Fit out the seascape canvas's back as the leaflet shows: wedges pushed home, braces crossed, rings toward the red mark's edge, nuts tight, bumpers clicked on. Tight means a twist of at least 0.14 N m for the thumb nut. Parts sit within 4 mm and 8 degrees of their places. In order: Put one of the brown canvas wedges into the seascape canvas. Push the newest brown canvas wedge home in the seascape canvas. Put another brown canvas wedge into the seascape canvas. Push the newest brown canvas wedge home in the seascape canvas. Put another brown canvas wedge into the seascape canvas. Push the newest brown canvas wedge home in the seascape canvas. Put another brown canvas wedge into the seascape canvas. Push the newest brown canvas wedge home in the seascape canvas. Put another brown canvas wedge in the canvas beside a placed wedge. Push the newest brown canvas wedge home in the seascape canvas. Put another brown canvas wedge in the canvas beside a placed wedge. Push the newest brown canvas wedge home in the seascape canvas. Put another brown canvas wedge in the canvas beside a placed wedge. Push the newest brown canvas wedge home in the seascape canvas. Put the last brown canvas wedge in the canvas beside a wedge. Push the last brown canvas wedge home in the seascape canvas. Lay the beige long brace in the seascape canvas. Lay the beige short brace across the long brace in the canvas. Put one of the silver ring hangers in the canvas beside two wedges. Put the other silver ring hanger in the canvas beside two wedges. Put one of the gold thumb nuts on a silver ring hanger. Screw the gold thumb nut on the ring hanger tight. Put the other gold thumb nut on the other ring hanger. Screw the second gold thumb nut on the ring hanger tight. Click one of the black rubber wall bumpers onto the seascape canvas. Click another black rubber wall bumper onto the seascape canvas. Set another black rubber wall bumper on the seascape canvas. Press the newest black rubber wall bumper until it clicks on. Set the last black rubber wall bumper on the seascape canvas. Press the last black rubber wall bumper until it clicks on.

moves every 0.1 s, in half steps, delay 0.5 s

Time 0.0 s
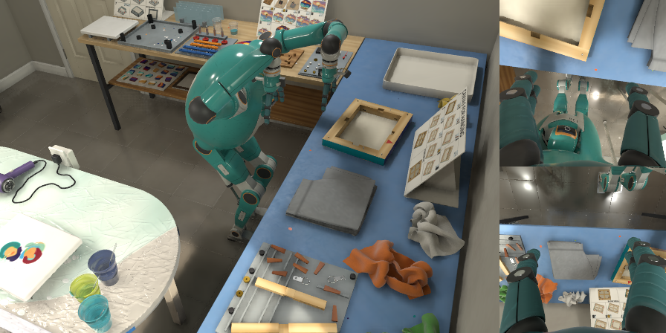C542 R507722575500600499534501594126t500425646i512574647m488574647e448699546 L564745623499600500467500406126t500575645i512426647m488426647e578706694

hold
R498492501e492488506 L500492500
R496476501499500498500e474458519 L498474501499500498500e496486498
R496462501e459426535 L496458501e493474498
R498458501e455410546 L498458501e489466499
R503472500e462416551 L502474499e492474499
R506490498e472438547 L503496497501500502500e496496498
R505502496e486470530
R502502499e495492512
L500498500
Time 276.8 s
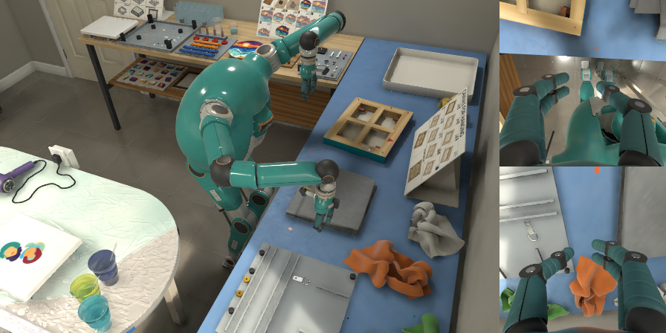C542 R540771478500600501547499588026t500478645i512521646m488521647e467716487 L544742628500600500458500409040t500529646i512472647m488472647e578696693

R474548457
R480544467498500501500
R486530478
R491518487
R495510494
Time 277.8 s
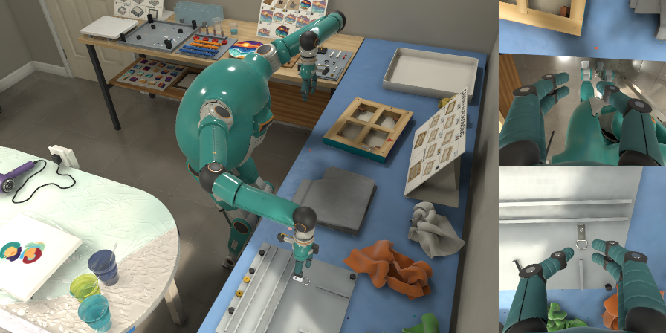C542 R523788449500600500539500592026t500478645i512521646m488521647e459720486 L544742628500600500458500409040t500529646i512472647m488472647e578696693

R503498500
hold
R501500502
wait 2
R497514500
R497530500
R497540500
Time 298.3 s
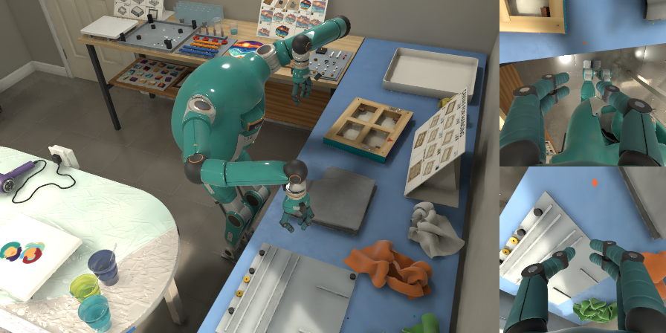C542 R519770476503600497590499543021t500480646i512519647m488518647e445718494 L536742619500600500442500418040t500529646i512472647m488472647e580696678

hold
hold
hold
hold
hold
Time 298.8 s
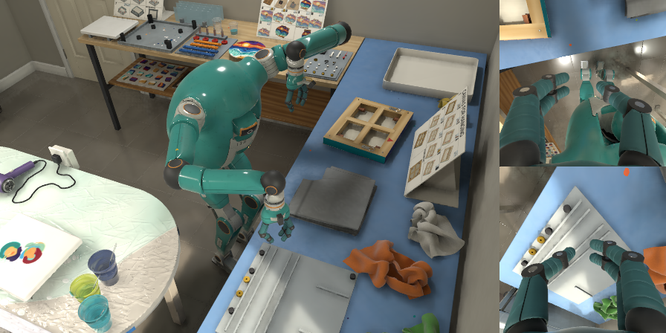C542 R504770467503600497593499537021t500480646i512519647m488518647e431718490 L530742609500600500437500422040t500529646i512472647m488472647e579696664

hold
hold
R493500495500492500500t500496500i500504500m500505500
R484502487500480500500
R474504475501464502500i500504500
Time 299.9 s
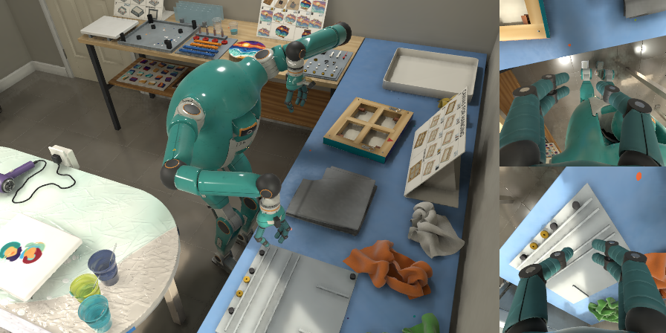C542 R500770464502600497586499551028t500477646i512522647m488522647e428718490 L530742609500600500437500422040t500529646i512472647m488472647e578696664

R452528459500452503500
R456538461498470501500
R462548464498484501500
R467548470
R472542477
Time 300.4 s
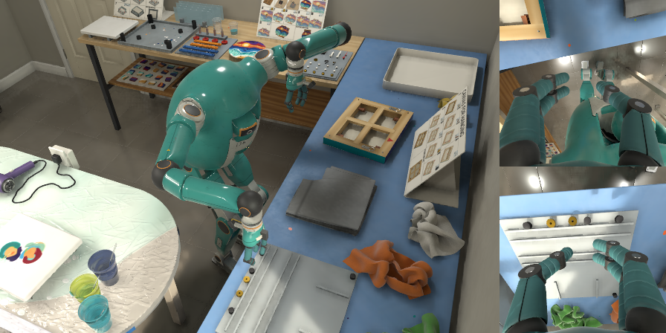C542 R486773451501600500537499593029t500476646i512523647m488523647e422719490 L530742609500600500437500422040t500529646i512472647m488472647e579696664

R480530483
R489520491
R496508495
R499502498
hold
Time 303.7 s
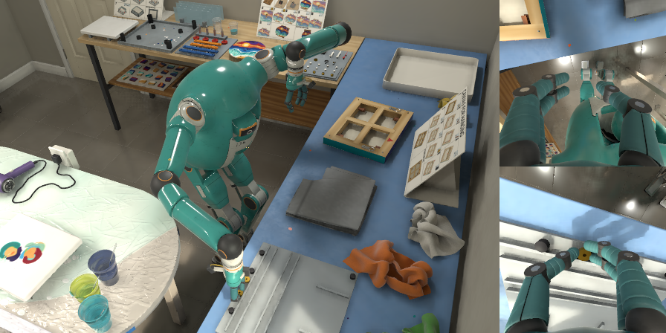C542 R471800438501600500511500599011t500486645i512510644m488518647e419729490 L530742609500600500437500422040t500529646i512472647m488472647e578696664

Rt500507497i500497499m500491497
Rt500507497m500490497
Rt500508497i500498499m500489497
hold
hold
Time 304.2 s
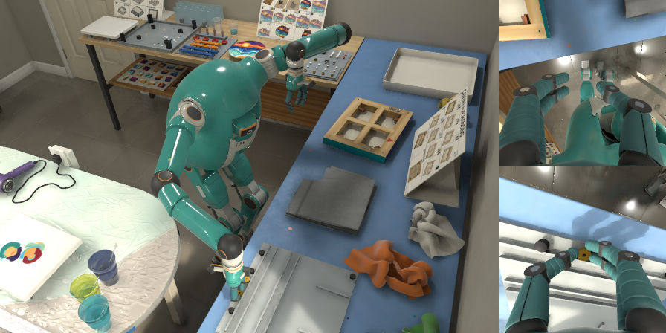C542 R471800438501600500511500599012t500486645i512511645m488517646e419729490 L530742609500600500437500422040t500529646i512472647m488472647e578696664

R500498500
R500492500
R501478502t500506498m500490496
R503462503500502500500t500502499i500503501m500492497
R510448512500508500500
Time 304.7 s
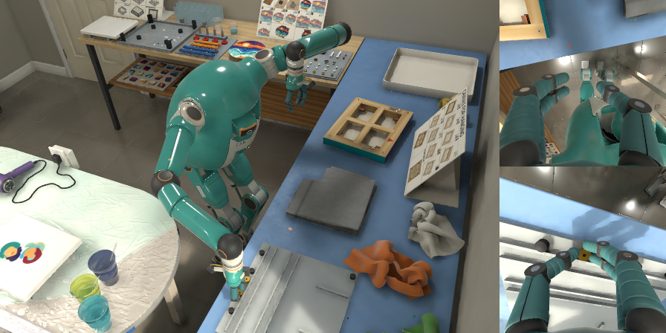C542 R471800438501600500511500599009t500486644i512508644m488517647e419729490 L530742609500600500437500422040t500529646i512472647m488472647e578696664

R521442524500514500500t500502500m500493498
R532444541500522500500i500502501
R543450553500528500500m500494498
R550458562501532502500
R554464567501536502500t500504498
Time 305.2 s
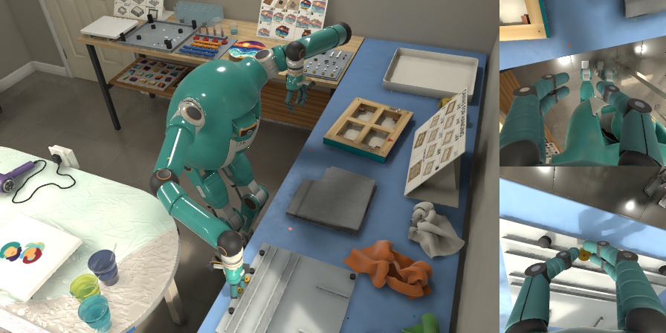C542 R472795438501600500512500599010t500486644i512508644m488517647e418727490 L530742609500600500437500422040t500529646i512472647m488472647e579696664

R557464567500538500500
R556464568500538500500t500505498
R549468561500534500500t500506498i500499500m500493498
R543474550500528500500t500505498m500494498
R530482538503520500500t500504499i500501500
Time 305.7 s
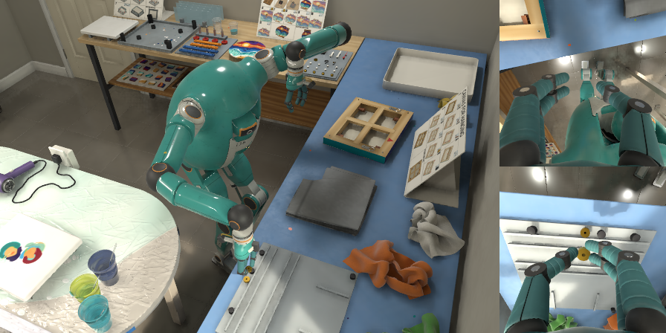C542 R481781451500600500533500594012t500484646i512511645m488516646e418721490 L530742609500600500437500422040t500529646i512472647m488472647e578696664

R518488524503512500500i500501500
R509494511500506500500
hold
hold
hold
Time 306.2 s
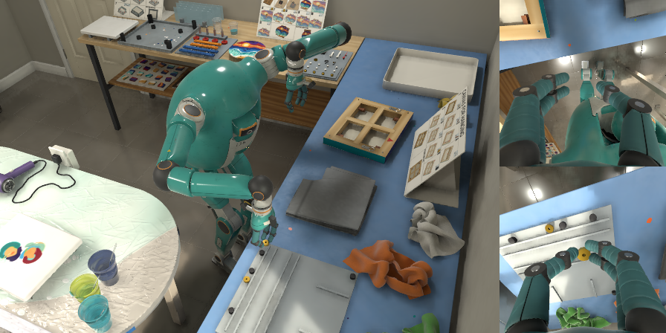C542 R495772468500600499562501579012t500485645i512511645m488517647e424719490 L530742609500600500437500422040t500529646i512472647m488472647e579696664

hold
hold
R499502498
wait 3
B504498502
B515492506
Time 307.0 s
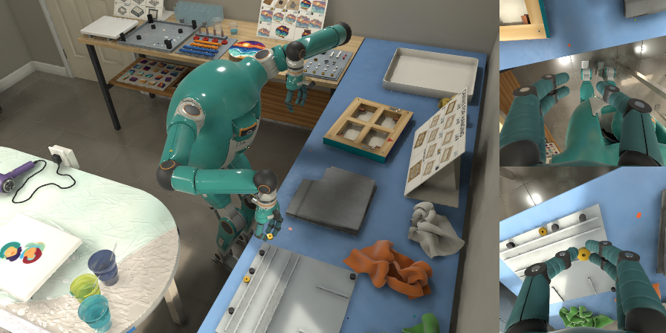C542 R498770471500600499566500575012t500485645i512512645m488517647e426719490 L530742609500600500437500422040t500529646i512472647m488472647e578696664

B526485510
B532483512
B528485510
B515492505
hold
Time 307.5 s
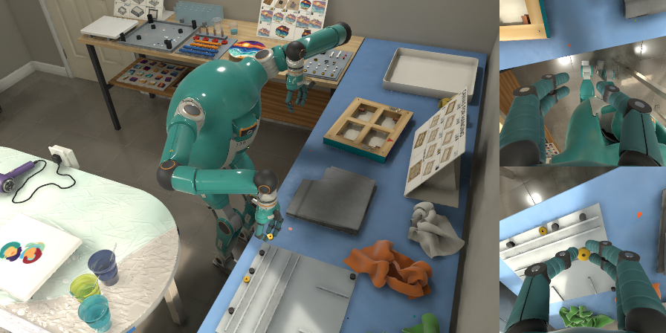C542 R498770470500600499566500575012t500485645i512512645m488517647e426719489 L530742608500600500437500422040t500529646i512472647m488472647e579696663

hold
hold
hold
hold
hold
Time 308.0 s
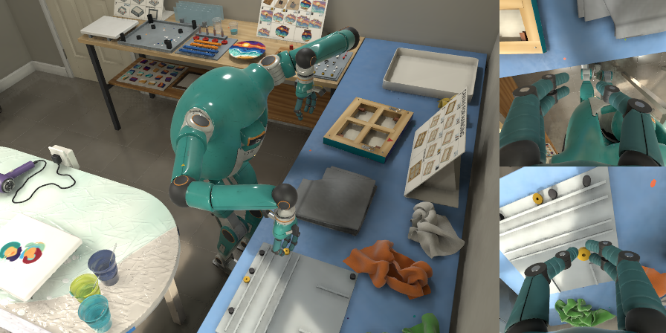C542 R510771457500600500564500577012t500485645i512512645m488517647e437719475 L537742596500600501440500420040t500529646i512472647m488472647e583696654

hold
R492502491500510500500
R483504477500522500500
R469508461500538500500
R456512448500552500500
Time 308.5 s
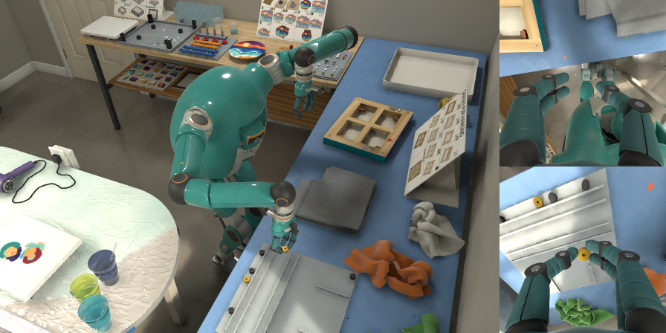C542 R509770458500600500564500577012t500485645i512512645m488517647e436719475 L537742597500600500440500420040t500529646i512472647m488472647e583696654

R447520438500558500500
R447526435500554500500
R451538439500542500500
R457548447500526500500
R466550458
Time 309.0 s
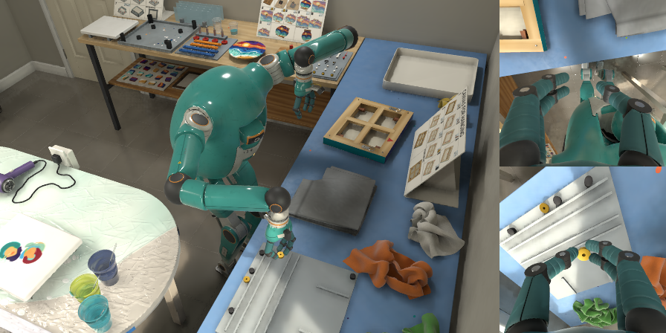C542 R504771452500600500579500561012t500485645i512512645m488517647e434719475 L537742597500600500440500420040t500529646i512472647m488472647e583696654

R474546467
R482534479
R490520488
R495508494
R499502498
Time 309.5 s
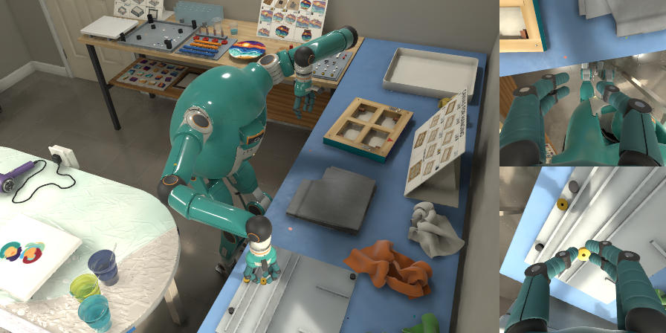C542 R491782436500600501596500527012t500485645i512512645m488517647e428721475 L537742597500600500440500420040t500529646i512472647m488472647e583696654

hold
hold
hold
hold
R501498502
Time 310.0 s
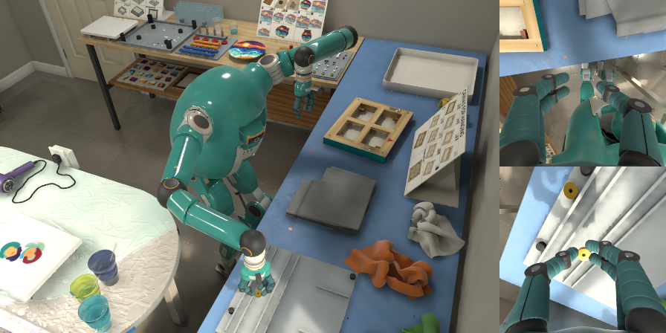C542 R487788431500600500596500527012t500485645i512512645m488517647e427724475 L537742597500600500440500420040t500529646i512472647m488472647e583696654

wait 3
R500510500
R500524500499502498500
R500536500
R500542500
R500538500
R499526498
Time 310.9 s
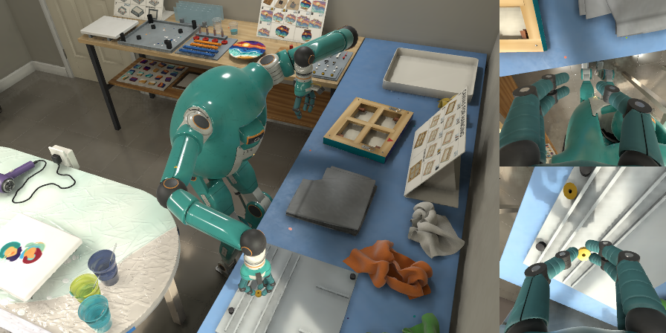C542 R488788432500600500596500527012t500485645i512512645m488517647e427724475 L537742597500600500440500420040t500529646i512472647m488472647e583696654

R500516500
R500510500
hold
Rt500504498i500499500
Rt500505498i500498500m500493498
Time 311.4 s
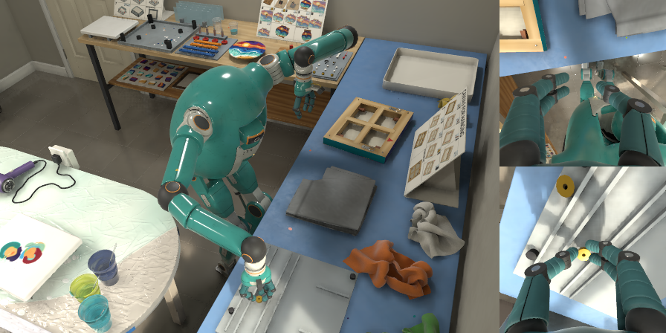C542 R488797432500600500597500526012t500485645i512512645m488517647e428728475 L537742597500600500440500420040t500529646i512472647m488472647e583696654

Rt500506497i500497499m500492497
Rt500505498i500498499m500493498
Rt500501500i500501500m500498500
Rt500499501i500503501m500501500
Rt500497501i500504501m500502500
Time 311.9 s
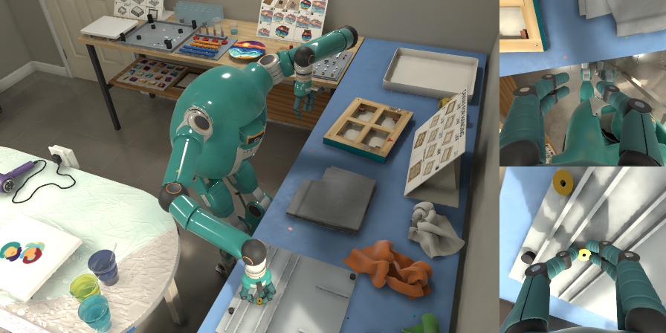C542 R488799431501600500597499526012t500486645i512512645m488517647e428729475 L537742597500600500440500420040t500529646i512472647m488472647e583696654

Rt500495500i500505500m500504499
Rt500494500i500506500m500505500
Rt500490501i500507501m500507501
Rt500489502i500506501m500508501
Rt500487502m500510501
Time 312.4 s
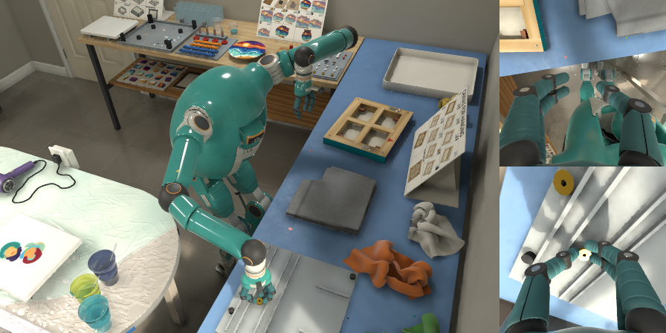C542 R488799431501600500597499526011t500486645i512511645m488517647e428729475 L537742597500600500440500420040t500529646i512472647m488472647e583696654

Rt500486503i500503501m500511502
Rt500485503m500512502
Rt500484504i500501500m500514502
Rt500483505m500515503
R497496500t500482505m500517503
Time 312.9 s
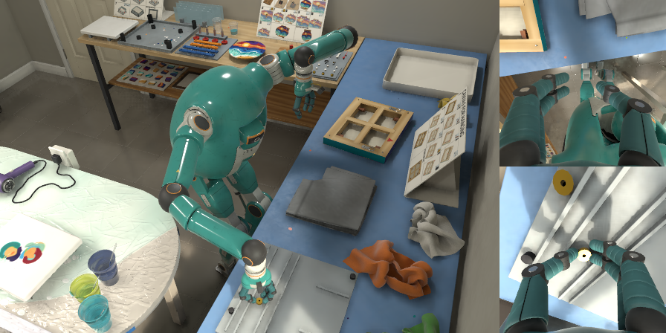C542 R488799432501600500597500526016t500485643i512519646m488517645e428729475 L537742597500600500440500420040t500529646i512472647m488472647e583696654

R497492500t500480505m500518503
R499488498500490497500t500480505m500520504
R499492498500478500500t500483503m500515503
R500492494500454500500t500502500m500498500
R502496496502432499500t500509498m500493498
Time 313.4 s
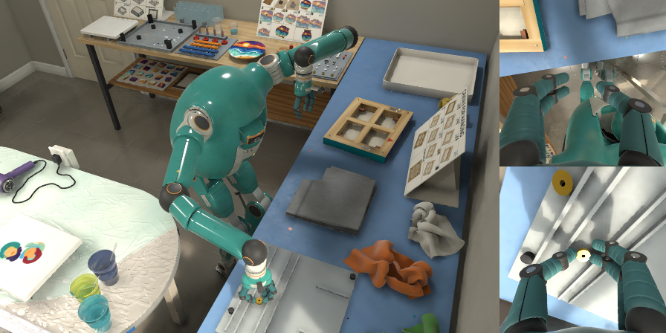C542 R488799432500600500596500526019t500483643i512521646m488517645e428729475 L537742597500600500440500420040t500529646i512472647m488472647e583696654

R503500495502422499500t500510498m500491498
R503502495500420500500t500507498m500493499
R503502495499424498500t500504499m500495500
R502504496499436498500m500495500
R500510497500460500500t500503500i500498500m500499500
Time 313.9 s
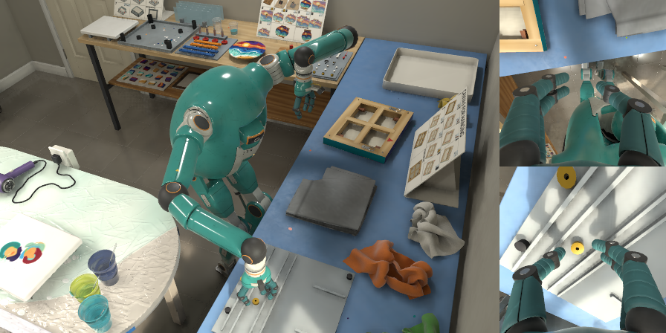C542 R488797431501600500590500545046t500465648i512521646m488535648e428728475 L537742597500600500440500420040t500529646i512472647m488472647e583696654

R502514499500482500500t500507498i500495499m500496499
R500514500t500500501i500501500m500498500
R499516498
R499516498t500496501m500499502
hold
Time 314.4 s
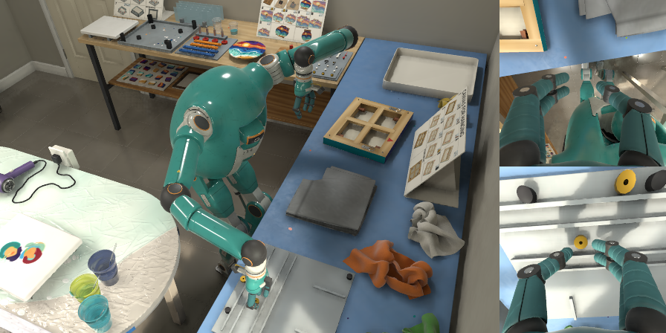C542 R488797430501600500540499592029t500477645i512521646m488524647e429729475 L537742597500600500440500420040t500529646i512472647m488472647e583696654

hold
hold
Rt500505500i500497500m500498502
R497512497t500511500i500490500m500490501
R497508497t500503499i500498500m500500501
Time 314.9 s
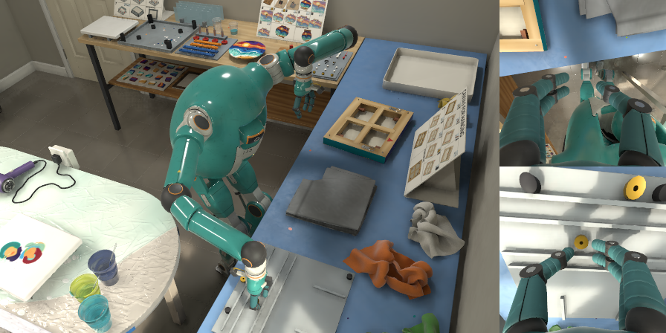C542 R489798430502600501531499595027t500477646i512522646m488522645e429730475 L536742598500600500440500420040t500529646i512472647m488472647e583696654

R497506497498502504500t500506498i500495499m500494499
Rt500510496i500492497m500490497
R499504498m500489497
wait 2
R500502500t500503499i500496499m500498500
hold
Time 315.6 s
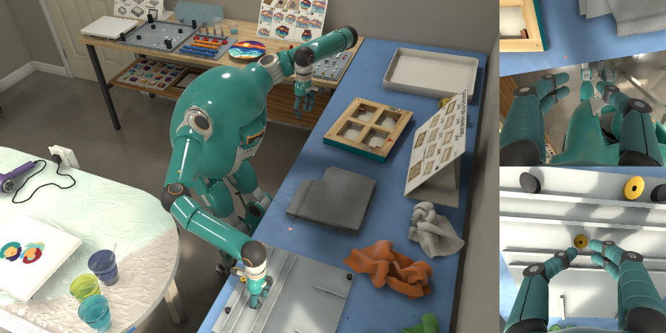C542 R489798430502600501531499595018t500483645i512517646m488520646e429729475 L537742598500600500440500420040t500529646i512472647m488472647e583696654

R500504500
hold
hold
hold
hold
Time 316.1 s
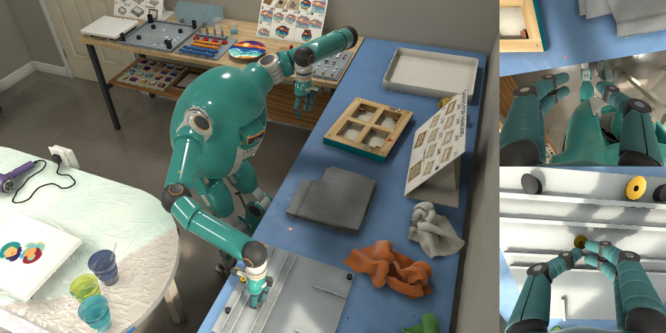C542 R488798430501600500532499595002t500491643i512511644m488509643e430730475 L537742597500600500440500420040t500529646i512472647m488472647e583696654

hold
R500502500t500502499i500498500m500501501
Rt500496501i500503501m500506502
Rt500489502i500509501m500511502
Rt500486503i500511502m500512502
Rm500512502
Rm500511503
Rt500498500m500510502
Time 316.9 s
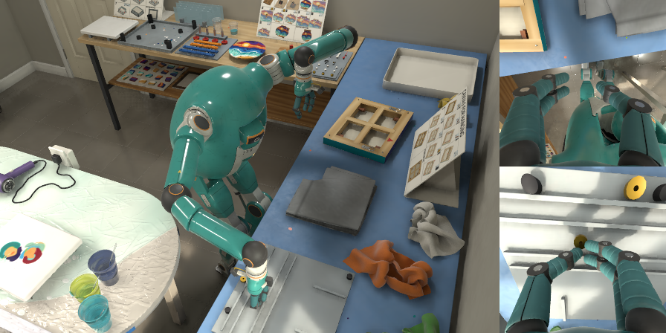C542 R489798430501600500532500595002t500491643i512511645m488509644e430730475 L537742597500600500440500420040t500529646i512472647m488472647e583696654

R498504501m500509502
Rm500509502
hold
R501504502m500507503
R501502502m500507503
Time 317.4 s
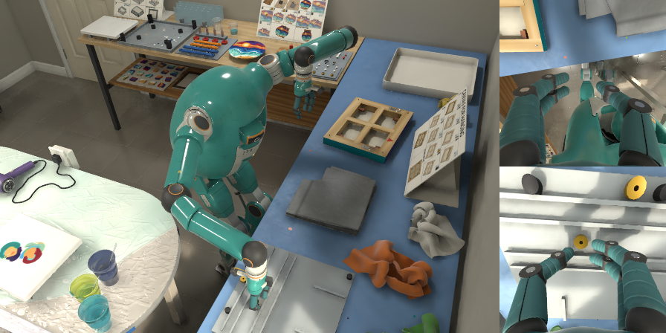C542 R488798430501600500532500595025t500478646i512521647m488518645e430729475 L537742597500600500440500420040t500529646i512472647m488472647e583696654

R501494502500498500500
R500484503500494500500
R500474500500484500500m500502500
R499468498500470500500m500496499
R497474500500454500500m500494498
R498484501501436502500
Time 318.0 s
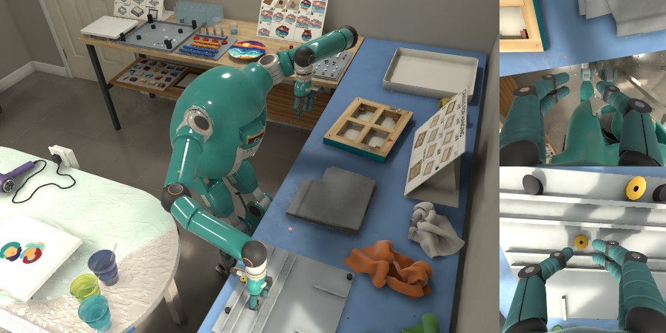C542 R488798429501600500532499595028t500477645i512522647m488523646e430729475 L537742597500600500440500420040t500529646i512472647m488472647e583696654

R500492500501426502500
R498496501500422500500
R498498501500420500500
R498498501500420500500
R498498501500420500500
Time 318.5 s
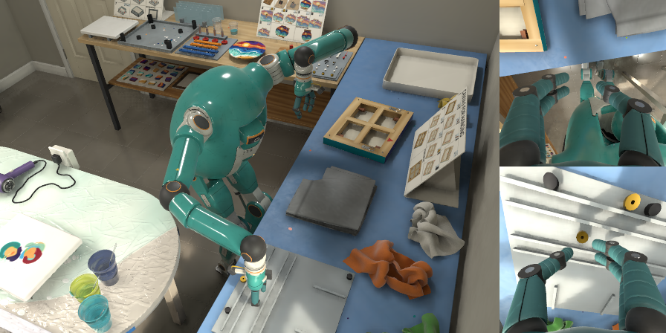C542 R488791430501600500510500600029t500477645i512522647m488525647e429727475 L537742597500600500440500420040t500529646i512472647m488472647e583696654

R497498500500418500500
R497498500500420500500
R497498500500420500500
R498498501500420500500
R498498501502420499500
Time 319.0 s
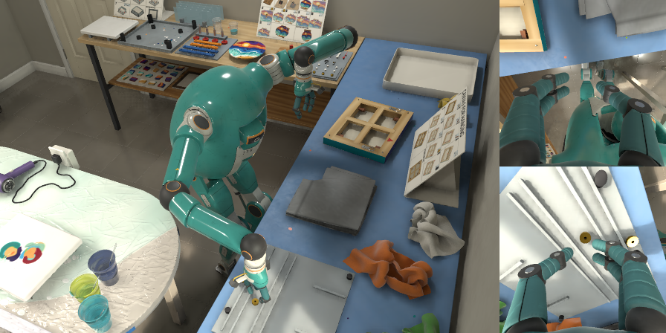C542 R488790430500600501440499580028t500477645i512522647m488522646e429727475 L537742597500600500440500420040t500529646i512472647m488472647e583696654

R497498503502420499500
R496498501500420500500
R497498500500418500500
R498498501500418500500
R498498501500426500500
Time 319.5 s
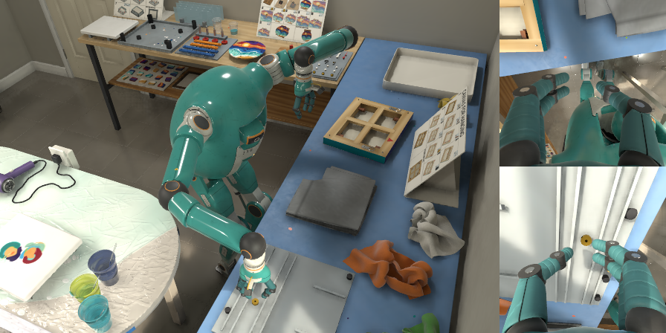C542 R487789430500600500401500515028t500477645i512522647m488522646e428726475 L537742597500600500440500420040t500529646i512472647m488472647e583696654

R497498500502436499500
R497500500502452499500
R498500501500470500500
R498500501500484500500
hold
